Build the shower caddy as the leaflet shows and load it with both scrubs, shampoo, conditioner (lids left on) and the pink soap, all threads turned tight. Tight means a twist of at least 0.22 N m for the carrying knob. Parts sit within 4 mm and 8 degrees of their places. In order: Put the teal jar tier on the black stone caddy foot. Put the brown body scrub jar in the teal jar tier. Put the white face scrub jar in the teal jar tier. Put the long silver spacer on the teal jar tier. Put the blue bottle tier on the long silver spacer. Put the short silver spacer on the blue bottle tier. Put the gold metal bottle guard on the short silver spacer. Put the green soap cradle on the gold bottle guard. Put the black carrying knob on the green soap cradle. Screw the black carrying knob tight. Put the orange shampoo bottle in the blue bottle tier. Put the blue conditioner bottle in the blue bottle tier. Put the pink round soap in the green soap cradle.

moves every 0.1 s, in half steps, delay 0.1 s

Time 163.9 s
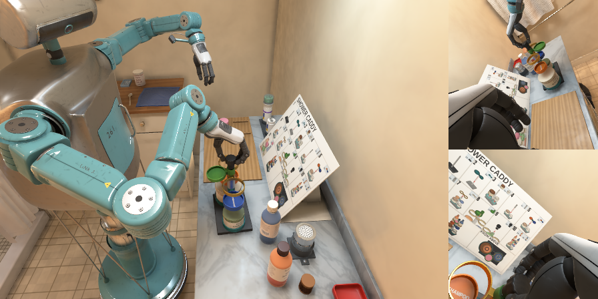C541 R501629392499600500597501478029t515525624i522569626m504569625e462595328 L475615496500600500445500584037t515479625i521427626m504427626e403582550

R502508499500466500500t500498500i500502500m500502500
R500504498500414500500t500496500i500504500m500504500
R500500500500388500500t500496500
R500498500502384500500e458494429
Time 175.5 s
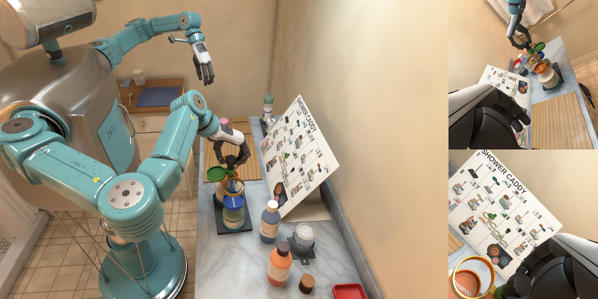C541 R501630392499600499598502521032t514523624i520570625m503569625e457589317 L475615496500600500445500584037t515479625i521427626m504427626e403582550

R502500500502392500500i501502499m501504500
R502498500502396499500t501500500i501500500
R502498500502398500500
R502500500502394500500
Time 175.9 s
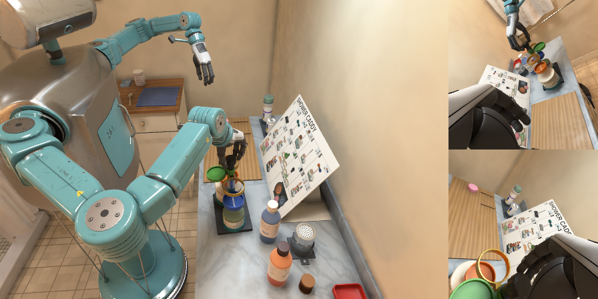C541 R501630392499600499547501588039t515520624i521574625m504574625e454591311 L475615496500600500445500584037t515479625i521427626m504427626e403582550

R502500500502390500500
R500500500502386500500
R498500501502384500500t500501501i500498500m500499501
R500500502500384500500t500505501i500494500m500496501e544484604
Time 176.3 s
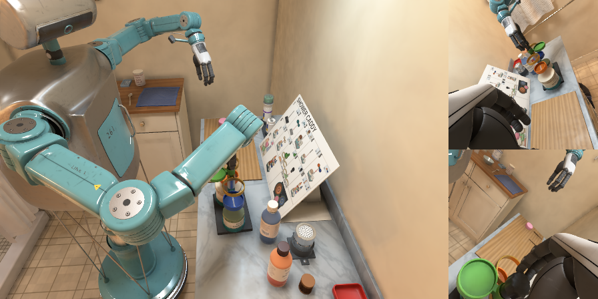C541 R501630392499600499481500598039t515520624i521574626m504574625e459593321 L475615496500600500445500584037t515479625i521427626m504427626e403582550

R500500502500386498500t500505500m500495500
R500498502500420500500t500506500i500494500m500494500
R498500500498464500500t500501500i500499500m500494500
Rm500495500
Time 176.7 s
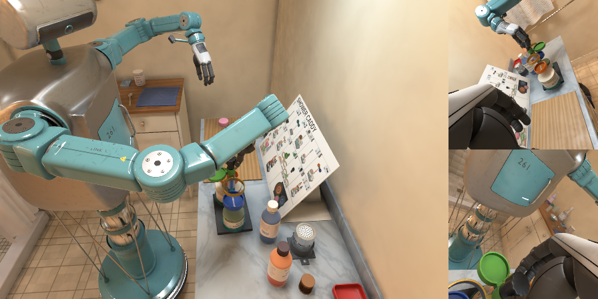C541 R501630392498600501420498560031t516523625i521568626m504569625e467591341 L475615496500600500445500584037t515479625i521427626m504427626e403582550

Rm500494499
Rt500506499i500496499m500498499
Rt501519495i499488497m500495498
Rt503531490i499481494m500491496
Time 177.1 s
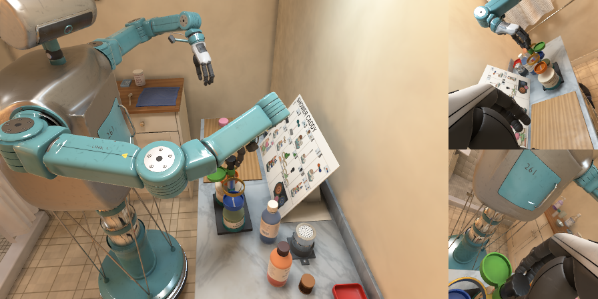C541 R501630392499600500418499557028t515524625i521567625m504565625e467590342 L475615496500600500445500584037t515479625i521427626m504427626e403582550

R502502499t504536486i499478492m500488495
Rt504534487
Ri499477492m501488495
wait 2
R500502498500546500500
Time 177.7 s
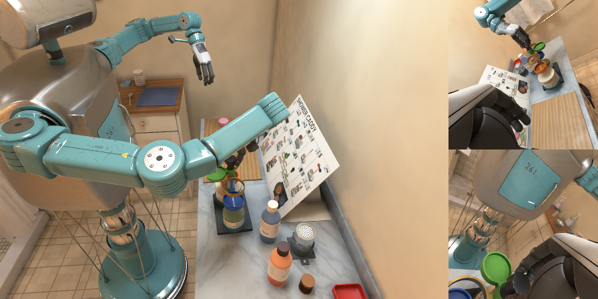C541 R501630392499600500418499557025t515526624i521567625m504564625e467590342 L475615496500600500445500584037t515479625i521427626m504427626e403582550

R500502498498594500500e471514402
R500500498500616500500
R500500498500616500500
R500500498500616500500
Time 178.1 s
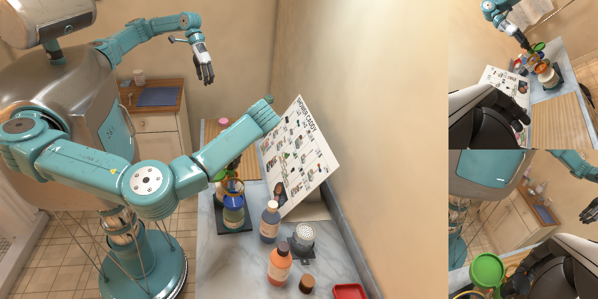C541 R501630392499600499457501590025t515526624i521567625m504564625e462592327 L475615496500600500445500584037t515479625i521427626m504427626e403582550

R500500498500614500500e457486425
R500500498500608498500
R498500500500604498500
R498502500500604500500e490510489
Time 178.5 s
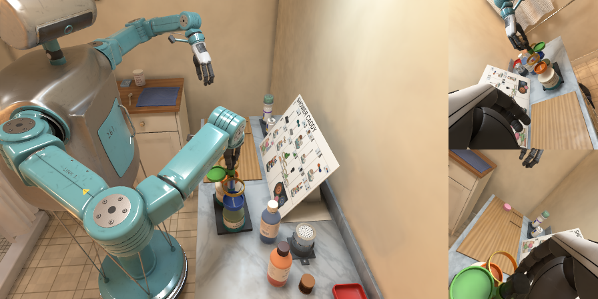C541 R501630392499600499543501590025t515526624i521567625m504564625e453590310 L475615496500600500445500584037t515479625i521427626m504427626e403582550

R498500500500608500500
R500500500500612500500
R500500502498616500500
R500500502498618500500t502518495i500488497m500494498
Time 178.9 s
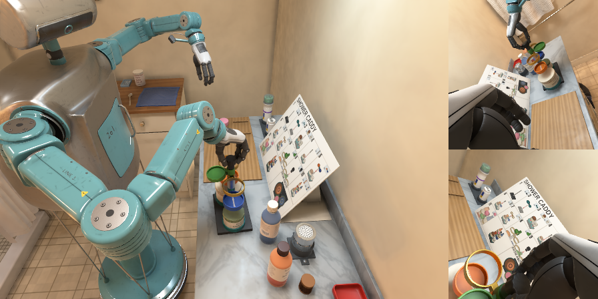C541 R501630392499600500594501534025t515526624i521567625m504564625e457592316 L475615496500600500445500584037t515479625i521427626m504427626e403582550

R500500502498618500500t500501500i500501500m500500501e549496593
R500500502498568500500t500499500m500501500e528484553
R500500502498478500500t501499500i500502500m500502500
R498502500500412502500t501499500i500502500m500502499
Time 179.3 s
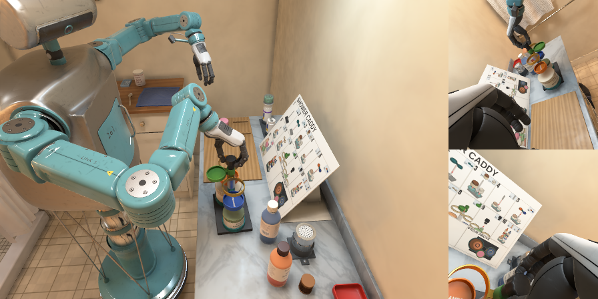C541 R501630392499600500597501476030t514523625i521568626m504566626e462590324 L475615496500600500445500584037t515479625i521427626m504427626e403582550

R499500498502388500500t501499500i500503500m500502500
R500500500502386500500t500495500i500506500m500507500
R500498500502388500500t500497500
R500498500502392500500i500502500m501504500
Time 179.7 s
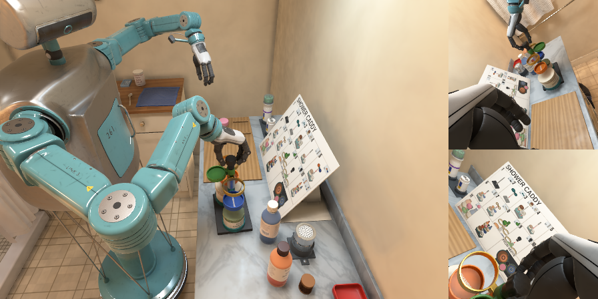C541 R501630392499600499591502542035t515521625i521572626m503569626e455591313 L475615496500600500445500584037t515479625i521427626m504427626e403582550

R502500499502396500500
R502500499502398500500t500501500i500499500
R502500500502394499500
R500500502502390500500
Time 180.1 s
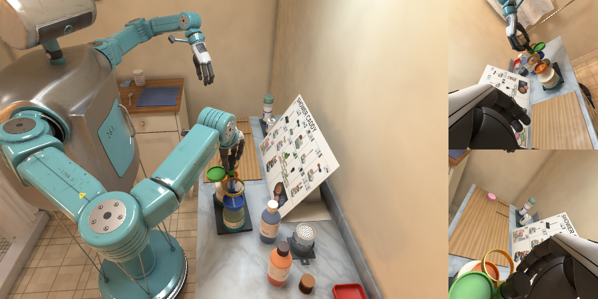C541 R501630391499600499528501596039t515520625i521574626m504574626e455593314 L475615496500600500445500584037t515479625i521427626m504427626e403582550

R500500502502386500500
R500500502502384500500t500503500i500497500m500497500
R500500502500384498500t500506500i500494500m500494500e547482607
R500498502500394498500i500494500
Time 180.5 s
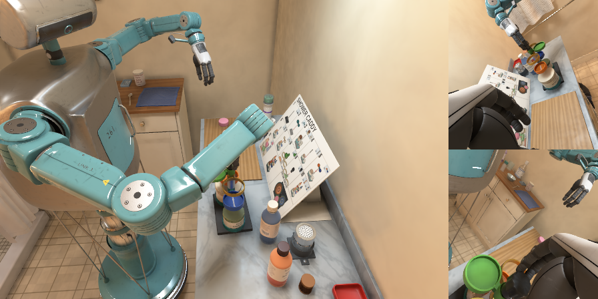C541 R501630392499600500459499591038t515521625i521573626m504573626e462594327 L475615496500600500445500584037t515479625i521427626m504427626e403582550

R498498500498466500500t500505500i500494500m500494500
R498502500496552499500t500500499i500499500m500494500e483506446
R499502496496604499500t500501499m500494499
R499500496498616500500t501503499i500497499m500499499
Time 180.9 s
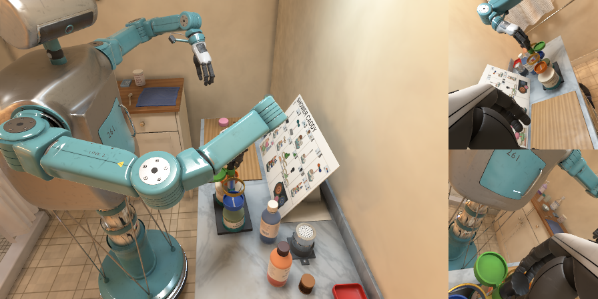C541 R501630392499600499446500584029t514523625i521569626m504565626e463593328 L475615496500600500445500584037t515479625i521427626m504427626e403582550

R500500498500616500500t502515497i499489497m500496498
R502500499500614498500t503527493i499481495m500490496e456488423
R500500498500610498500t504535487i499476492m500487495
R500500500500604498500
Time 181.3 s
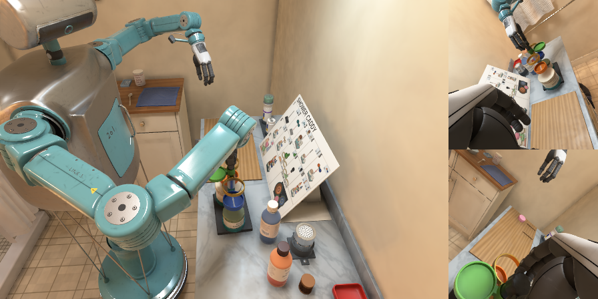C541 R501630392499600499524502597026t515526624i522567626m504566625e454592312 L475615496500600500445500584037t515479625i521427626m504427626e403582550

R500500500500604500500e490510489
R500500500500608500500i497477491m501487495
R500500500500612498500t506533487
R500500500499614498500
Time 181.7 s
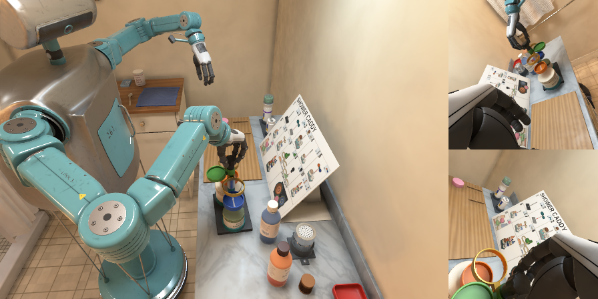C541 R501630392498600499584502554025t513526624i522567626m504565625e455593313 L475615496500600500445500584037t515479625i521427626m504427626e403582550

R500500500498616500500t503519494i499487496m500493497
R502500500498618500500t500502500i501498500m500499500
R500500500498576500500t499499500i501501500m500501500e530492559
R500500502500488500500t500499500i500502500m500502500
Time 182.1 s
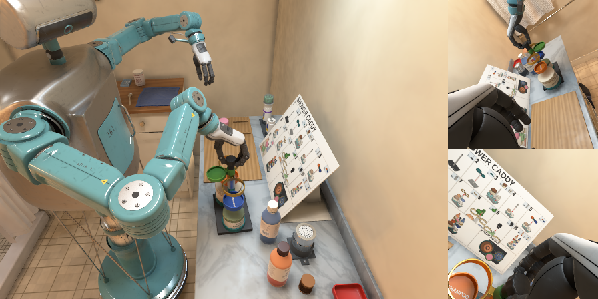C541 R501630392499600500599501484027t513525624i523567626m504565626e461594325 L475615496500600500445500584037t515479625i521427626m504427626e403582550

R500500500500416500500t501499500i500502500m500502500
R499500498502388500500t501499500i500503500m500502500
R499500498502384500500t501495500i500506500m500506500e456496429
R500500500502388500500t501496500i499505500
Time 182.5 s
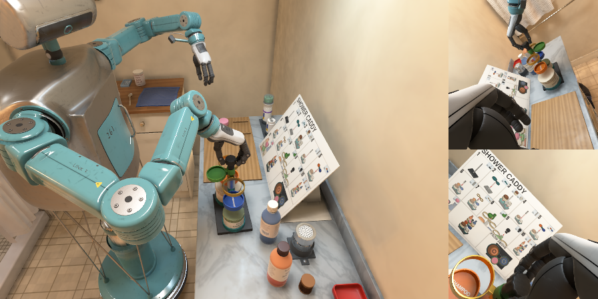C541 R501630392499600499598501521032t513523625i523570626m504568626e457593317 L475615496500600500445500584037t515479625i521427626m504427626e403582550

R502498500502392500500t501498500i499502500
R502498500502396500500t501500500
R502498500504398501500i499499500
R502500500502396500500
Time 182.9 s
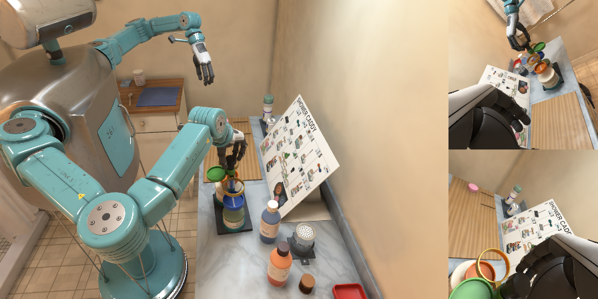C541 R501630392499600499547502588039t515520625i522574626m504574626e454593312 L475615496500600500445500584037t515479625i521427626m504427626e403582550

R502500500502390499500
R500500502502386500500
R500502502502384500500t500502500i500496500m500497500
R500500502500384500500t500506500i500493500m500494500
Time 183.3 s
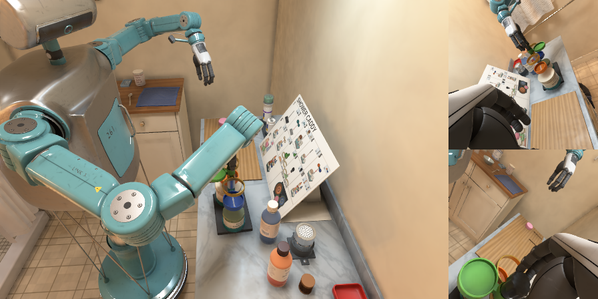C541 R501630392499600500481500598039t515520625i521573626m504574626e459595321 L475615496500600500445500584037t515479625i521427626m504427626e403582550

R500500502500386498500i500493500m500494500e540472611
R498498500500420500500t500505500i500497500m500494500
R500498500498464500500t500500499m500494499
R500500498t500500499i500499499m500494499
